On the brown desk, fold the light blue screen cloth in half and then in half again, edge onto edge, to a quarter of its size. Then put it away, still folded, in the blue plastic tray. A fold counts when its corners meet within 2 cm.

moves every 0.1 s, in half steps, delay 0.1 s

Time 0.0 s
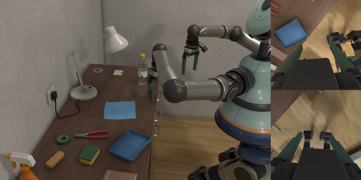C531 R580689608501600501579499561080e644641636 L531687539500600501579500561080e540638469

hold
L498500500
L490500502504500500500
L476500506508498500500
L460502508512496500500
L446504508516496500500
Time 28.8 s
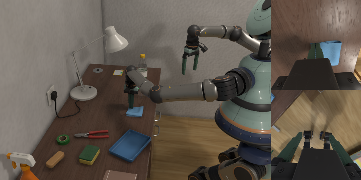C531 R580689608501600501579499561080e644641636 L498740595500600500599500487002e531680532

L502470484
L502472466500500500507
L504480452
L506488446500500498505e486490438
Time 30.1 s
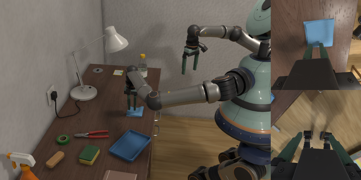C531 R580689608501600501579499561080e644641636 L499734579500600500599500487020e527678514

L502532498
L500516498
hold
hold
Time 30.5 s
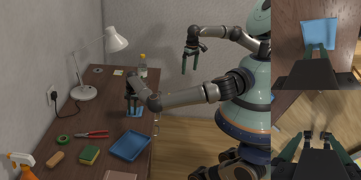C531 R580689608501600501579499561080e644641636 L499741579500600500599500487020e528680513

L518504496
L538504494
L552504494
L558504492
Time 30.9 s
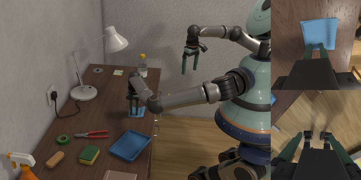C531 R580689608501600501579499561080e644641636 L503741578500600500599500487020e528681511

L560504492
L558502492
L554502492
L546504492
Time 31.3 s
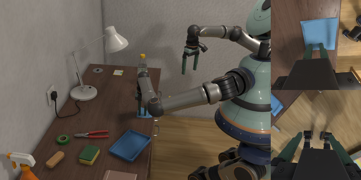C531 R580689608501600501579499561080e644641636 L515741577499600500599501487020e528682507

L526504494
hold
L502502498
hold
hold
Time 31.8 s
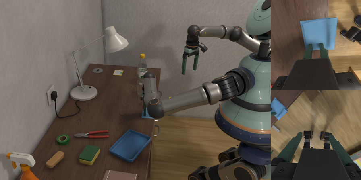C531 R580689608501600501579499561080e644641636 L521741576500600500599500487020e528682505

L506502498
L508500498
L506486498
L506468500500500502500
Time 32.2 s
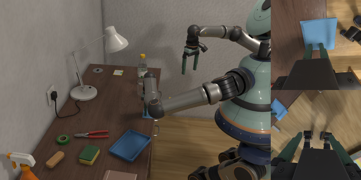C531 R580689608501600501579499561080e644641636 L522740576500600500599500487020e528682505

L516448504502498516500
L530442506504498530510
L540460508504500544500
L546484508506500552520
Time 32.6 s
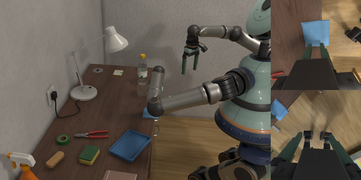C531 R580689608501600501579499561080e644641636 L527730576483599502598517488028e528680505

L546502508508500556500e506520544
L546512506506500556518
L536512508506500546500
L530512506506500534500e514522550
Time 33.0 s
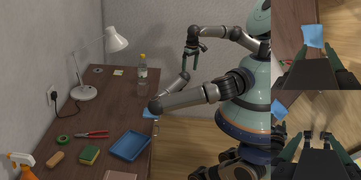C531 R580689608501600501579499561080e644641636 L537731578445584506583555489056e529684514

L526510506504500528500e502480562
L522510506502500528512e496442584
L512518506502500534500e504428604
L502526504504500538500e526434618
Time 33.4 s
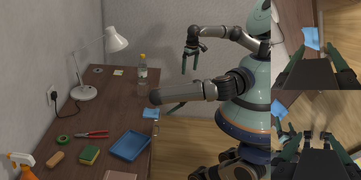C531 R580689608501600501579499561080e644641636 L542733579429570509570571491066e530681528

L486524504504500536500e534448602
L464522504502498524500e520476548
L454522504500498512500
L456520504500500506500
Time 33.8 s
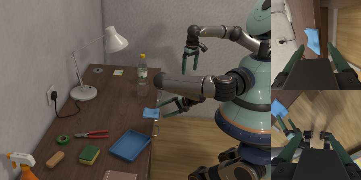C531 R580689608501600501579499561080e644641636 L537738581413549510548587494069e536671548

L468514502500500504460
L484508500500500502460
L496502500500502500460
L500500500500502498460
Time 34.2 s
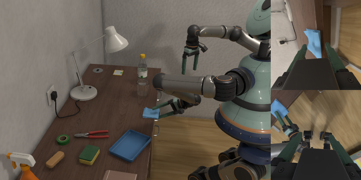C531 R580689608501600501579499561080e644641636 L531740581412546511546589495050e535671546

L502500500500500498460
L502500500500500500464
hold
hold
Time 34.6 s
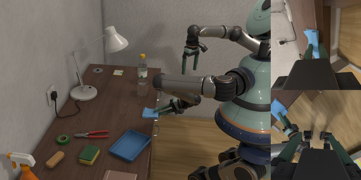C531 R580689608501600501579499561080e644641636 L531740581412547511546588494014e535671546

hold
hold
hold
hold
L502484500496498474500
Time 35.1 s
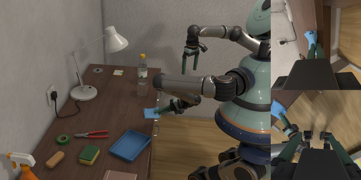C531 R580689608501600501579499561080e644641636 L531740581412547511546589494004e535671546

L506466500492498448500
L506454498492500438500
L504448498492500436500
L492436500492498434500
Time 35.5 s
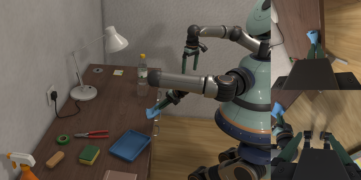C531 R580689608501600501579499561080e644641636 L533733581435576507575565490004e528660533

L478424498494496436500
L468428478500482442500
L460440450504466452500
L460464424508450466500
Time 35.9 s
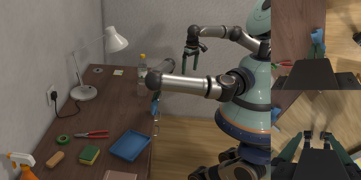C531 R580689608501600500579499561080e644641636 L528717578475597503597525498003e525650510

L462488406508440478500
L464496400508436482500
L464498400508434484500
L464498400508434484500
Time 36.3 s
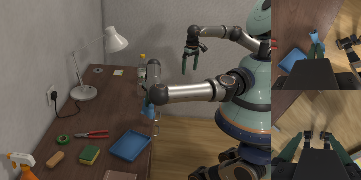C531 R580689608501600501579499561080e644641636 L519714558493600504590505542003e528653487

L464496400508434484500
L464496402508436484500
L466496406508440486500
L472498420506448488500e544524450
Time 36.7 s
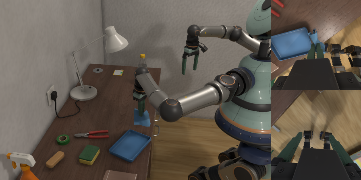C531 R580689608501600500579499561080e644641636 L511713536502599510559491580003e538658467

L478498440504460490500
L488500468502478494500
L496500490
hold
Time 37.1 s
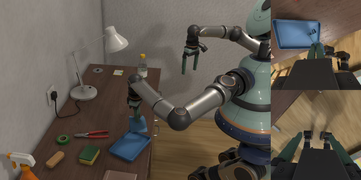C531 R580689608501600501579499561080e644642636 L508713525506599514537485592003e545662459

hold
hold
L500500500
hold
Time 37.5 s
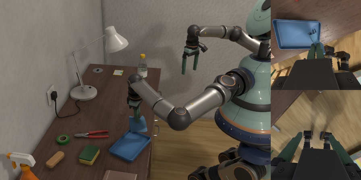C531 R580689608501600501579499561080e644642636 L507713525506599514537485592003e545662459

hold
hold
hold
L496526496514498496500
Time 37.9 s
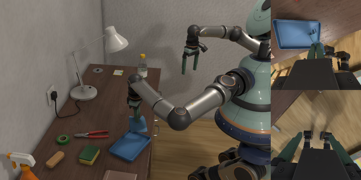C531 R580689608501600501579499561080e644642636 L507713525506599514538485591003e545662459

L492550490526498490500
L486554478532498486500
L480546470534500486500
L476540460532500488500e520518486
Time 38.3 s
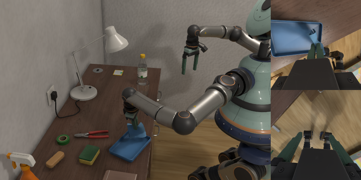C531 R580689608501600501579499561080e644642636 L505722522513594532535465587003e549664455

L472540452526498490500e514520492
L472540452520500494500
L474544452516500494500
L478540464512500496500
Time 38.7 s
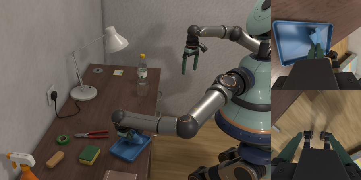C531 R580689608501600501579499561080e644641636 L500730513519586548532448579003e551667454

L484536474506500498500
L492520486
L498506496
L500500500500500500500
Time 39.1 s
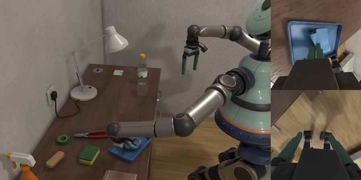C531 R580689608501600501579499561080e644641636 L496738507521582553531443576003e548667456

hold
L500500500500500500514
hold
hold
hold
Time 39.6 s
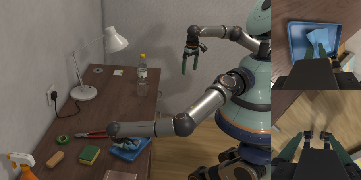C531 R580689608501600501579499561080e644641636 L496738507521582553531443576017e548667456

L500498498
L496482488
L492464478498500500500
L494454480486500504500
L496452490472500510503
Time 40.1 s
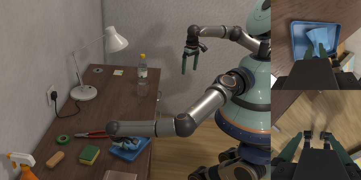C531 R580689608501600501579499561080e644641636 L495734505521582553531443576017e549666455

L500460504462500516500
L504470512458502518504
L504476516458500518500
L504478518458500516500
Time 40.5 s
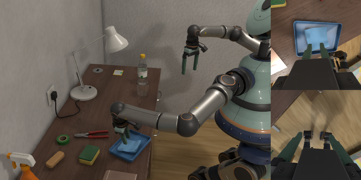C531 R580689608501600501579499561080e644641636 L495726504513594533535465587023e551664453

L506480516464500514500
L504484512472500512500
L502492506484500506500
hold
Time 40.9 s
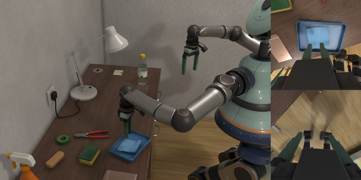C531 R580689608501600501579499561080e644641636 L496721508500600502537498593023e547661457

hold
hold
L502478502500500498519
L504454506500500500540
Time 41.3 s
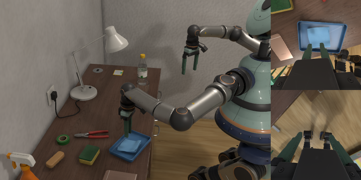C531 R580689608501600501579499561080e644641636 L496720508499600500537500593023e547661457

L504438508500500500536
L504434508500500500540
L504442508500500500533
L504452506
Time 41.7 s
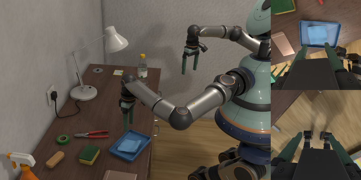C531 R580689608501600501579499561080e644641636 L497708509499600500537500593056e546661458

L502474504
hold
hold
hold
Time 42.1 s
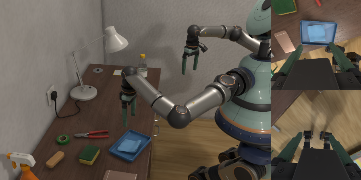C531 R580689608501600501579499561080e644641636 L498702510499600500537500593080e544660459

hold
hold
hold
hold
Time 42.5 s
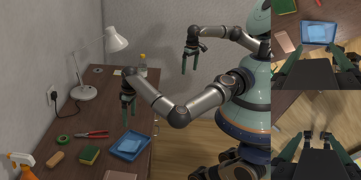C531 R580689608501600501579499561080e644641636 L498702510500600500537500593080e544660459

hold
hold
hold
hold
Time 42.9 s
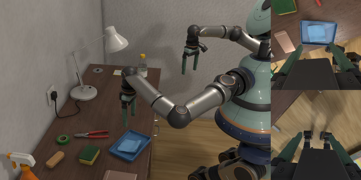C531 R580689608501600501579499561080e644641636 L498702510500600500537500593080e544660459

done
